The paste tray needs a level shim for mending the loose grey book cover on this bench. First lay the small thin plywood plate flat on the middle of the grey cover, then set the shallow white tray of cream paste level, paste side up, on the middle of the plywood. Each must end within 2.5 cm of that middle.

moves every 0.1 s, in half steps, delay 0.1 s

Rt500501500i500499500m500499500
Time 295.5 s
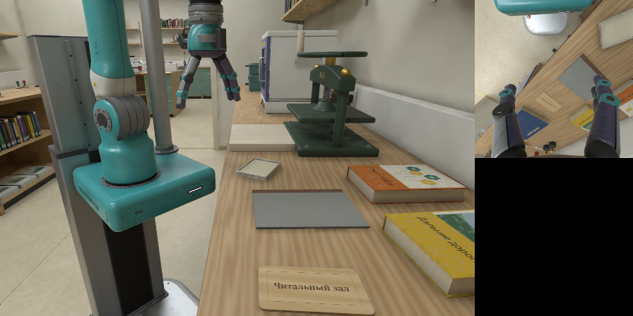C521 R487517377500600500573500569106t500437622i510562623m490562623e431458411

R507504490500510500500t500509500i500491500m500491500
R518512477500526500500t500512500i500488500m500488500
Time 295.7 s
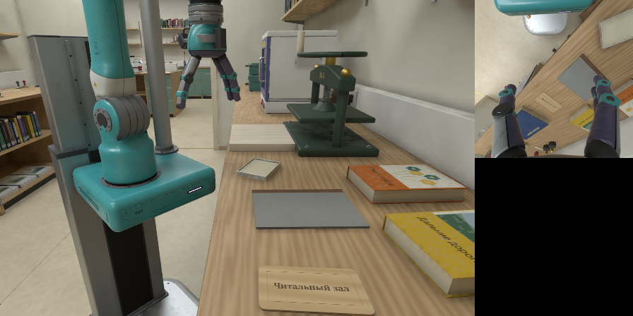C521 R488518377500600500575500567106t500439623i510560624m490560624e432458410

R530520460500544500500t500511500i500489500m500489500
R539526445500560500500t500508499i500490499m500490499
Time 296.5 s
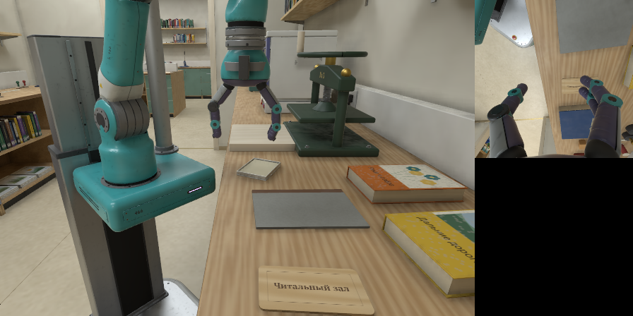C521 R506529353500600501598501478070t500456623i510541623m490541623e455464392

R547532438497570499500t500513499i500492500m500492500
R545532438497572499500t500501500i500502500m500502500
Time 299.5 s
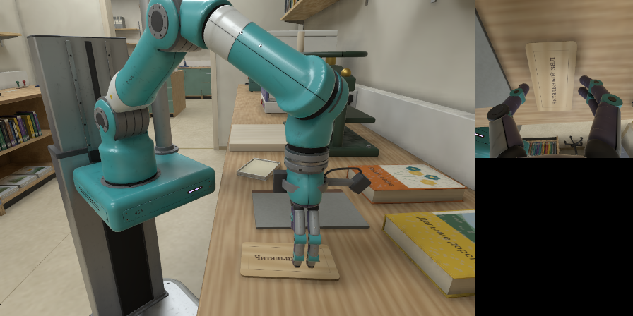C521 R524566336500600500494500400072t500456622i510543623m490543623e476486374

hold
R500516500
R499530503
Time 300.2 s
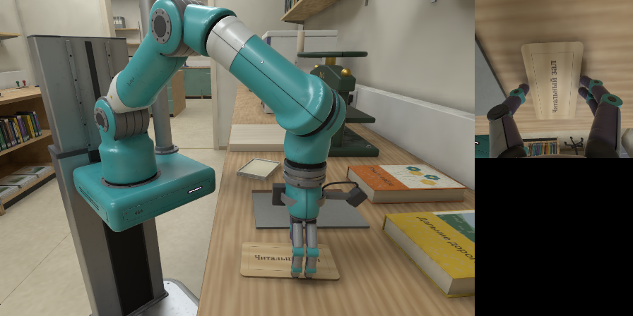C521 R524574336500600500494500400072t500456622i510543623m490543623e478488373

R498512501i500499500m500499500
R496510500
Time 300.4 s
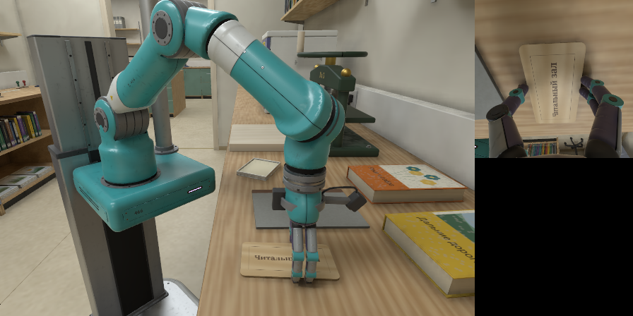C521 R524574336501600499494499400075t500455622i510545623m490544623e478488373

R483510501i500498500
R468510501t500502500i500497501m500497501
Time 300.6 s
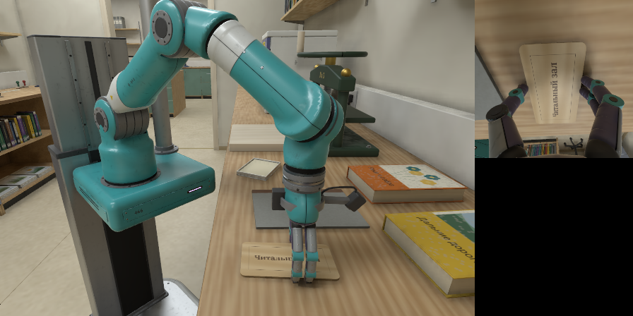C521 R524574336501600499494499400075t500455622i510545623m490545623e477488374

R448510501501498502500
R435510503t500503500
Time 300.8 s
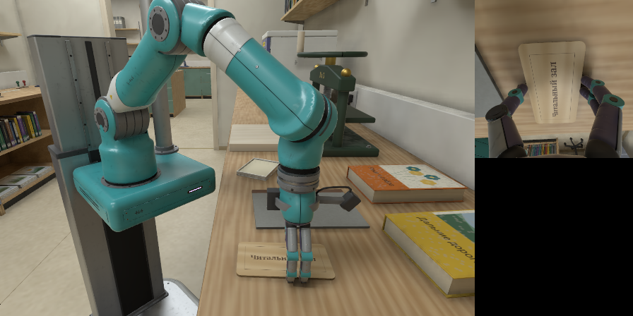C521 R520574337501600499494499400076t500454622i510544623m490545623e475485374

R427510504503498501500i500497501m500496501
R425510503503496501500t500505501
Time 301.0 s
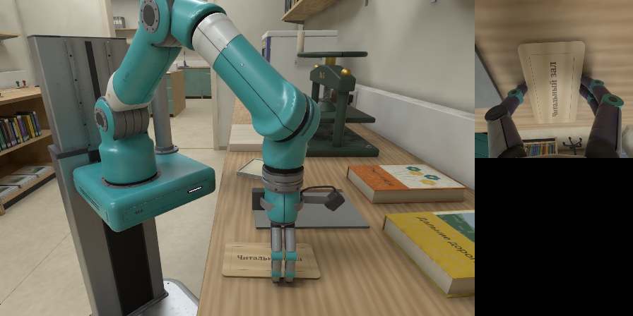C521 R513574337501600499495499400076t500454622i510544623m490544623e471481374

R425510503t500508501i500494501m500494501
R427510504503498503500
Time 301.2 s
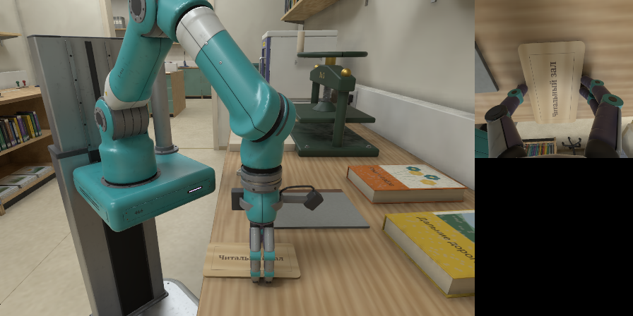C521 R505574337501600499497499400075t500455622i510544623m490544623e466478375

R440510503i500494500
R457510502
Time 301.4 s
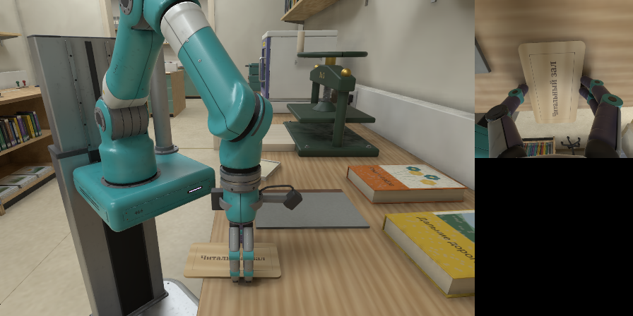C521 R498574337501600499498499400074t500456622i510544623m490544623e463476375

R477510502
hold
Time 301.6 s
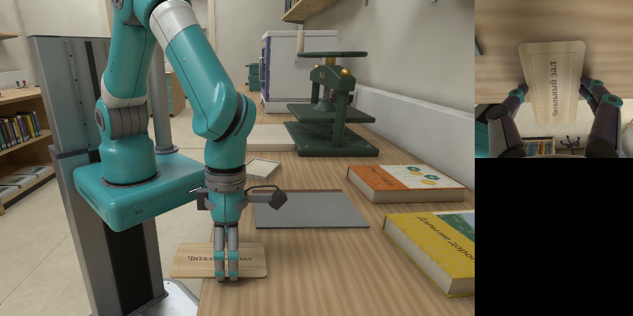C521 R495574337501600499498499400074t500456622i510544623m490544623e462475375

Rt500506500
hold
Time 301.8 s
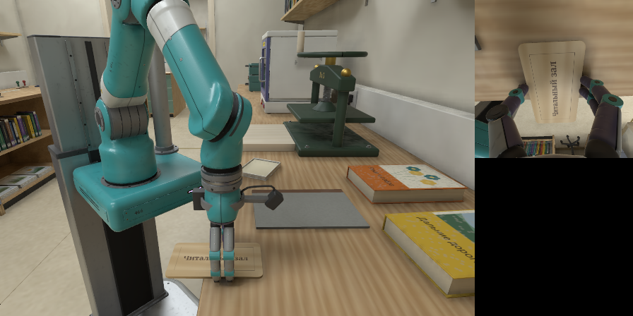C521 R495574337500600499498499400074t500456622i510544623m490544623e462475375

hold
R492498501t500503500i500497500m500497500
R487486499t500500501i500500501m500500501
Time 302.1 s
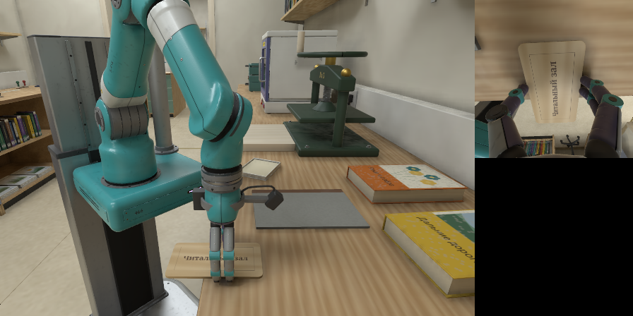C521 R494574337500600499498499400073t500456622i510543623m490544623e461474376

R471486500t500498500i500502500m500502500
R457494502t500492500i500508500m500507500
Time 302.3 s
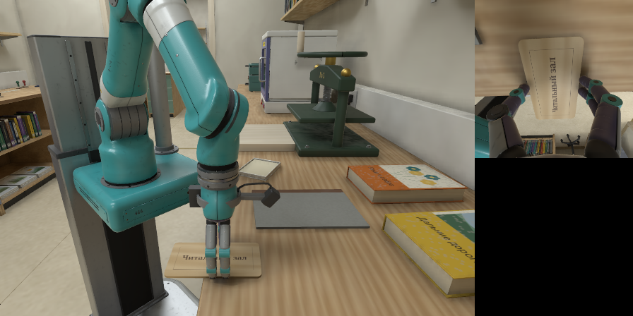C521 R491572337500600500498500400073t500456622i510543623m490544624e459473376

R452498500t500492500i500508500m500507500
R453502499i500506500
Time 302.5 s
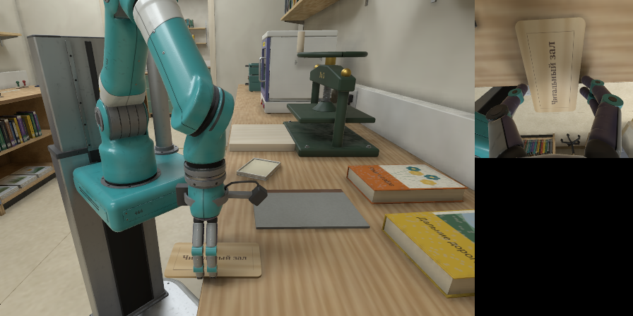C521 R486572337500600500498500400083t500451622i510548623m490548623e457472377

R468514501
R486524502
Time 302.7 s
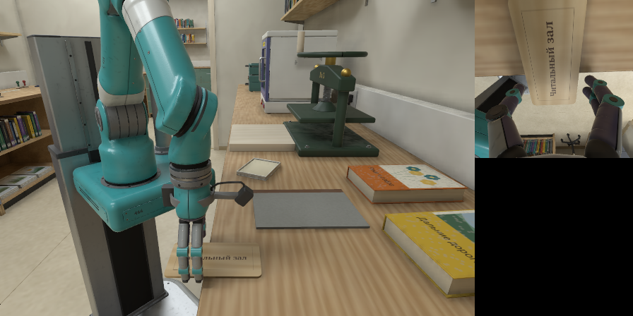C521 R482573337500600500498500400087t500448622i510551623m490550624e455471376

R496518500
hold
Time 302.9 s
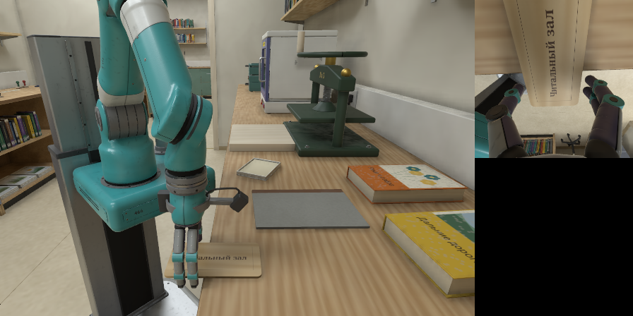C521 R482576337500600500498500400088t500448622i510551623m490550624e455472375

R500500500500498500500
hold
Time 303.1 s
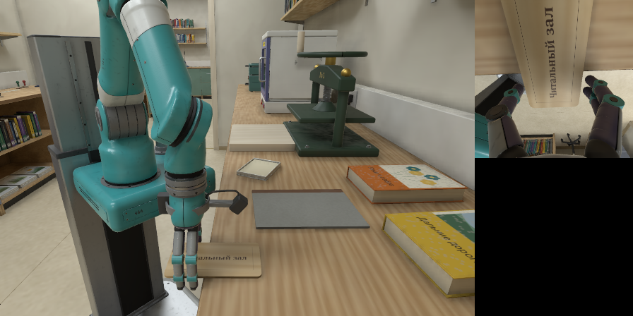C521 R482576337500600500498500400088t500448622i510551623m490550624e456472375

hold
hold
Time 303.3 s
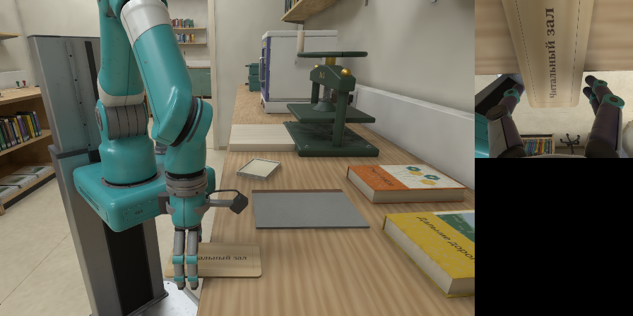C521 R482576337500600500499500400088t500448622i510551623m490550624e456472375

Rt500505500i500497500m500497500
Rt500513500i500489500m500489500
Ri500489500
Ri500490500m500491500
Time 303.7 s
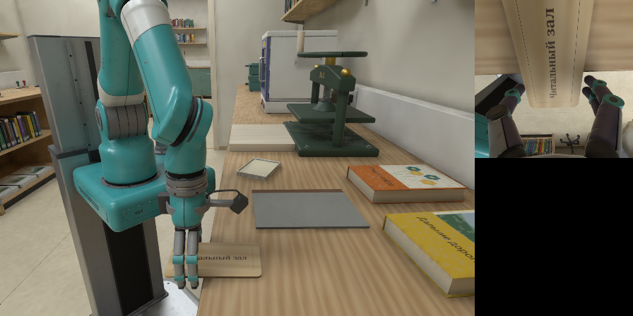C521 R482576337500600500499500400077t500454622i510546623m490546624e456472375

Rt500499500i500500501m500501500
R500498500t500503501i500498501m500498501
R500496500t500508501i500495501m500495501
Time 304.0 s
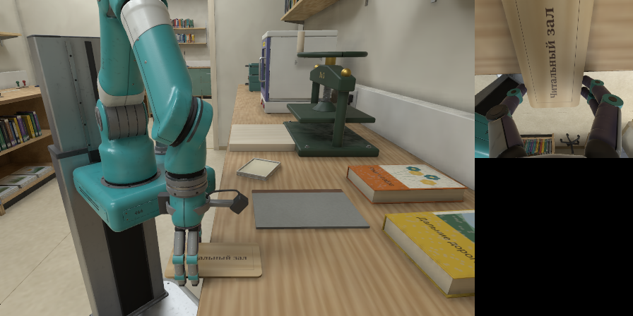C521 R482576337500600500499500400078t500453622i510545624m490545623e456472375

R500488500
R500474500t500510500i500492500m500492500
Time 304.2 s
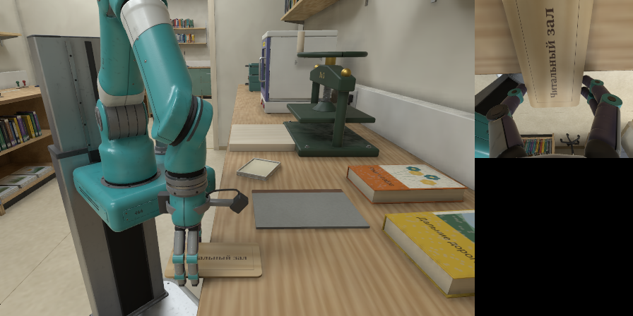C521 R482575337500600500499500400076t500454623i510545624m490545624e455471376

R504452505t500509500
R514434511
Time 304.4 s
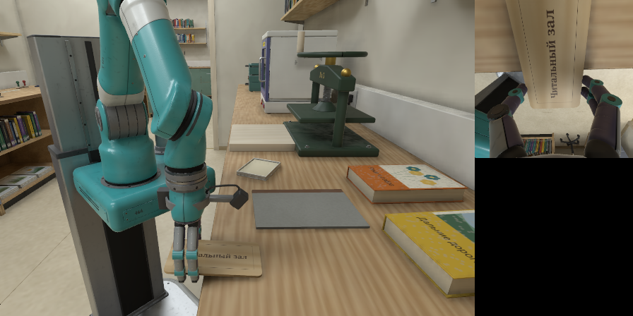C521 R482571337500600500499500400075t500454623i510545624m490545624e454470378

R539442533
R563462553
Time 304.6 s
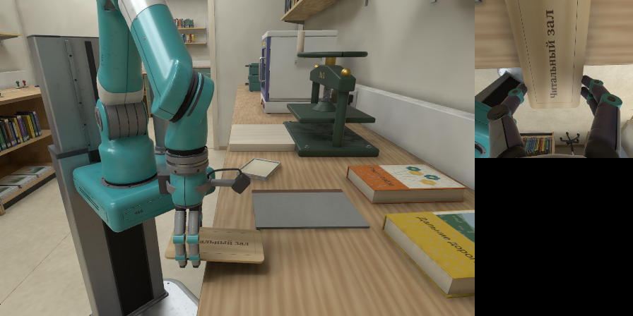C521 R486563341500600500499500400075t500454623i510544624m490544624e453467383

R578482566
R582494571
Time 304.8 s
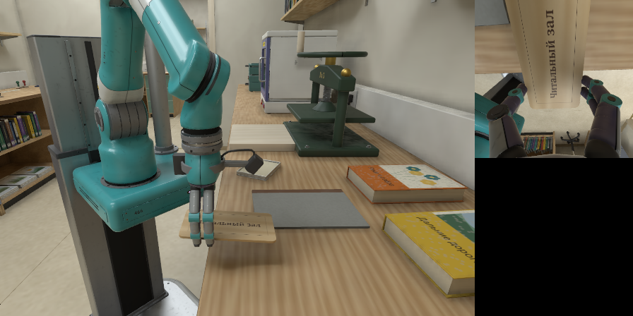C521 R492561346500600500499500400075t500454623i510544624m490544624e455467386

R582500571
R580502572502498499500
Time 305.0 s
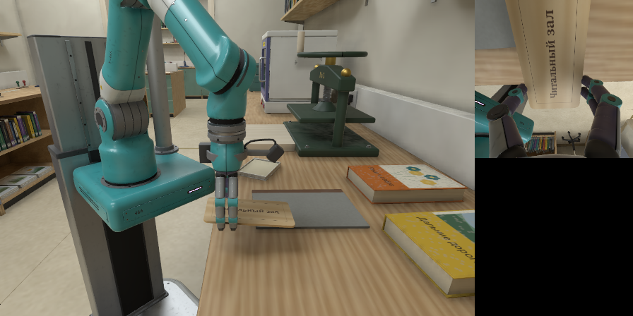C521 R500560354500600500499500400075t500454623i510544624m490544624e459467389

R582502571
R582504571
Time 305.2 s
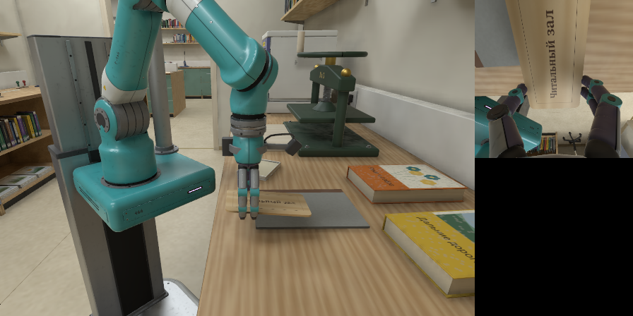C521 R509560362499600500500500400075t500454623i510544624m490544624e464468392

R581510569
R575522565
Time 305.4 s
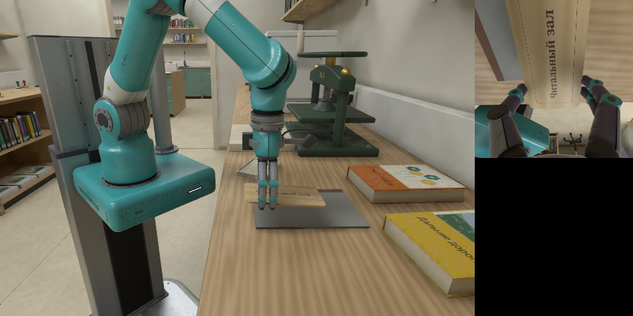C521 R518561369499600500500500400075t500454623i510544624m490544624e469471394

R553542544
R528556523
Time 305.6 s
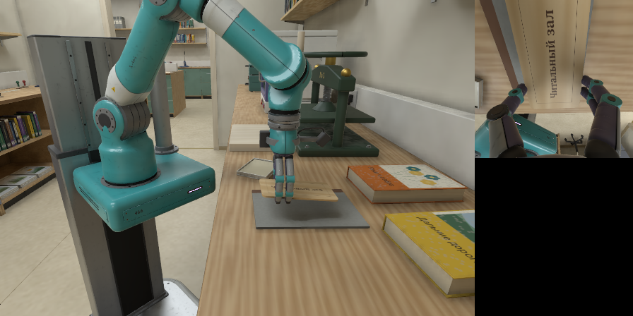C521 R525564376499600500500500400075t500454623i510544624m490544624e474474395

R510546509499498498500
R501528502
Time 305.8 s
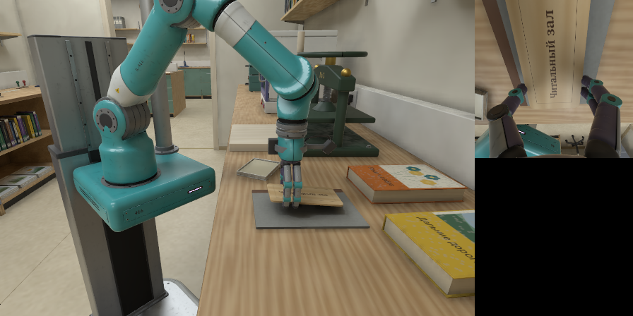C521 R527570378499600500500500400075t500454623i510544624m490544624e477476395

R500514500
hold
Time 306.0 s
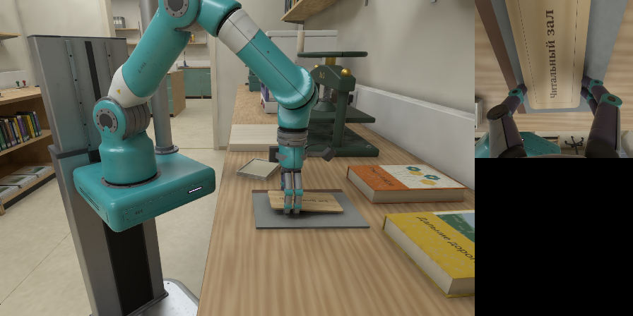C521 R527572378499600499501499400075t500454623i510544624m490544624e477476395

hold
hold
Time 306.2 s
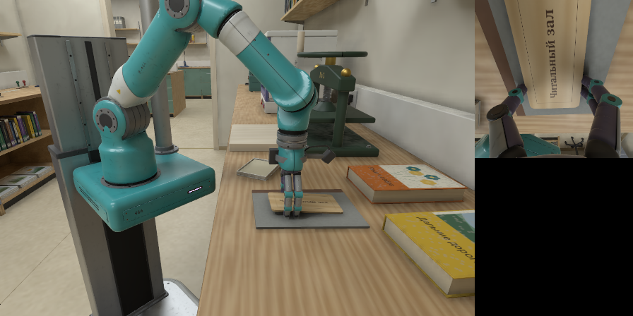C521 R527572378500600499501499400075t500454623i510544624m490544624e477477395

R498502501t500507500i500495500m500495500
Rt500502500i500498500m500498500
R500502500t500499500i500501500m500501500
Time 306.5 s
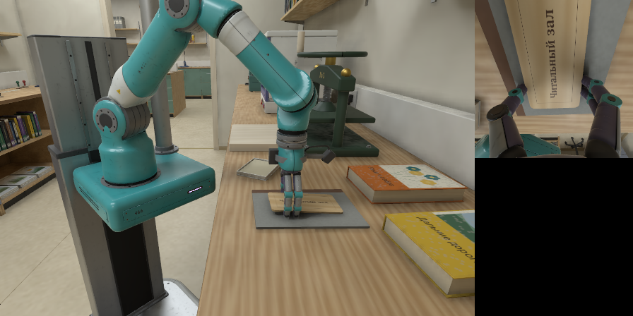C521 R527573378500600499501499400076t500454622i510544624m490544624e477476395

Rt500498500i500502500m500502500
Rt500497500i500504500m500504500
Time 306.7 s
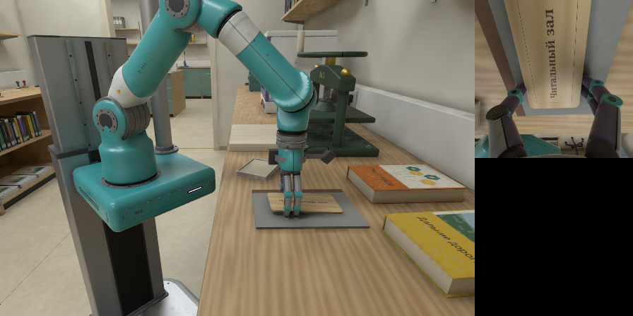C521 R527573378500600499501499400078t500452622i510545624m490545624e477476395

R499498498t500496500i500505500m500505500
R500482500t500490500i500514500m500513500
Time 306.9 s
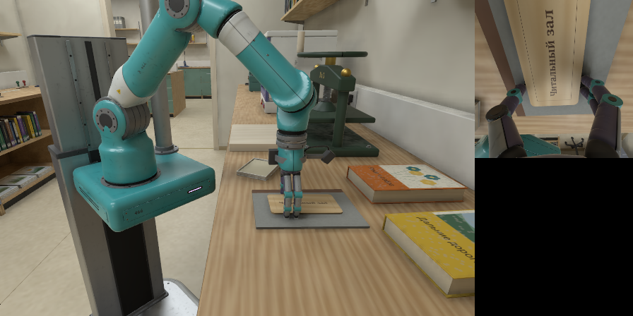C521 R527573378500600499501499400082t500450622i510547624m490548624e477476395

R500462504502498499500t500490500m500510500
R494446527502480499500i500507500
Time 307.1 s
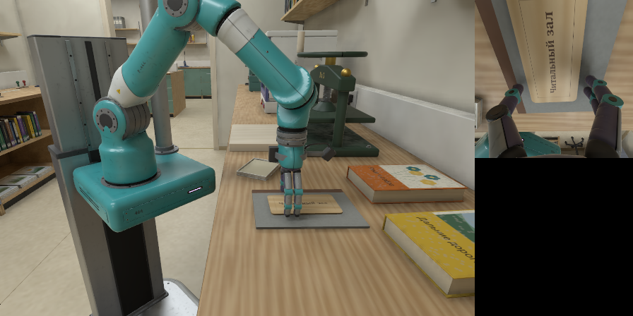C521 R527569378500600500501500400098t500443622i510557624m490556624e476475396

R490442551500462500500
R485462579500448500500
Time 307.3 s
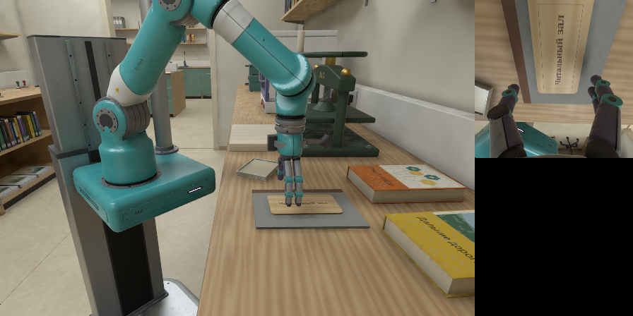C521 R526562383501600500515500401103t500441622i510558624m490558624e472471399

R482486596501442502500
R480498603501438502500
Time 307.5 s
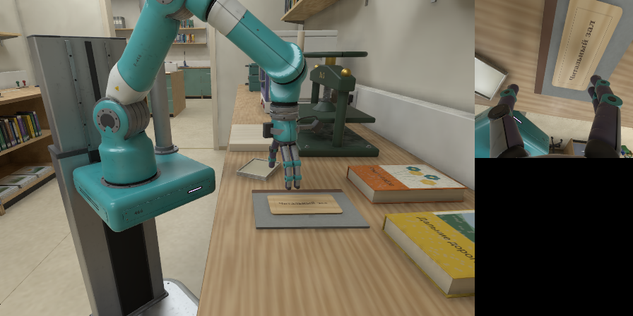C521 R523560396500600499541499409103t500440622i510558624m490558624e469469404

R481500605501438502500
R481502605501438502500
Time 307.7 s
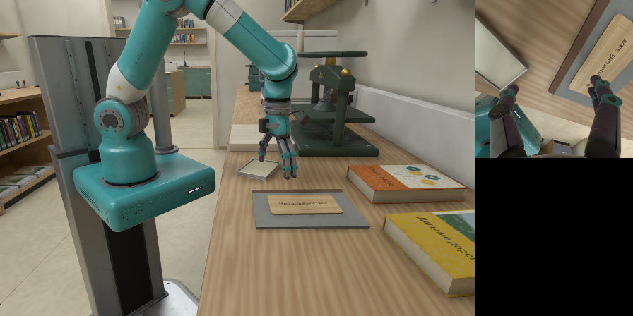C521 R522560405500600499557499418103t500440622i510558624m490558624e467467409

R478502604503438501500
R479506601503442501500
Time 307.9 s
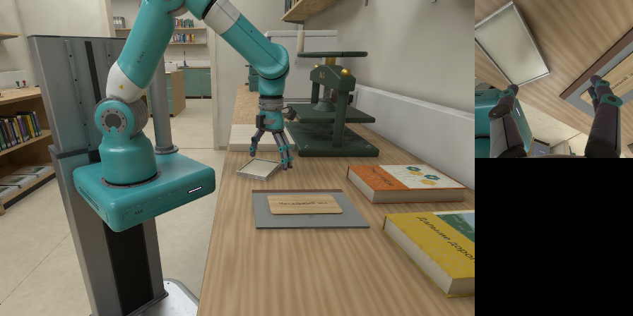C521 R519560416500600499574500433103t500440622i510558624m490558624e465467413

R482512591502450499500
R488524562502470499500
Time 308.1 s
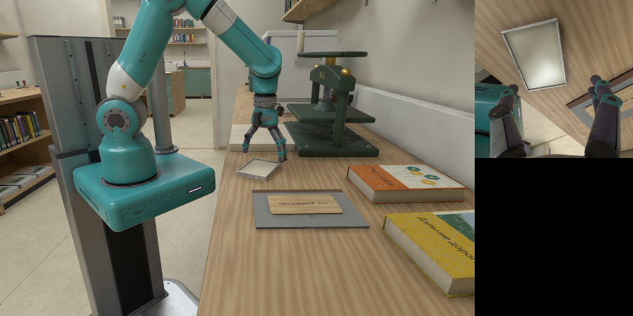C521 R517562426500600499586499449103t500440622i510558624m490558624e465466417

R495532528503488501500
R500522509
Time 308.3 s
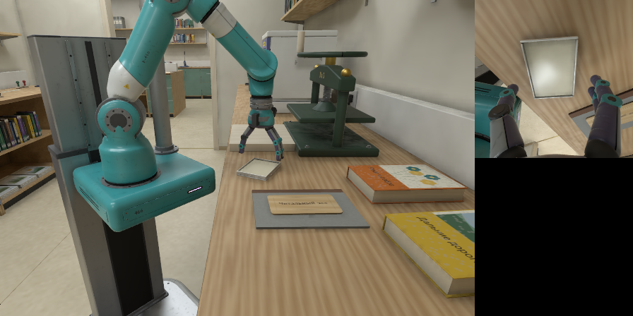C521 R517565430500600500588500453103t500440622i510558624m490558624e466467419

R499508503
hold
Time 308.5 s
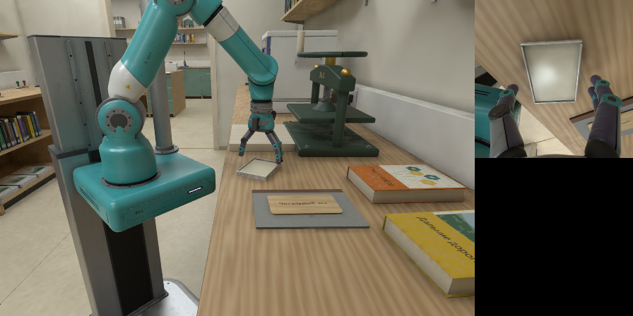C521 R516566430500600500588500453103t500440622i510558624m490558624e467468419

hold
hold
R500518500
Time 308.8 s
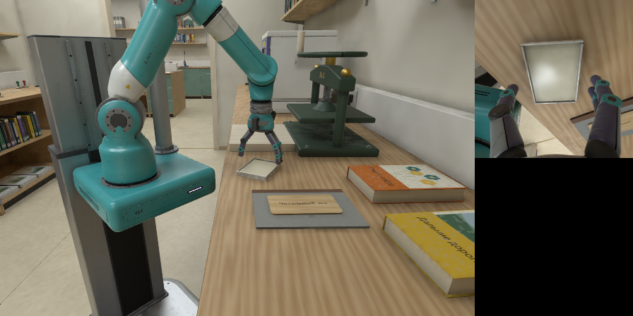C521 R516566430500600500588500453103t500440622i510558624m490558624e467468419

R500536500
R500538500
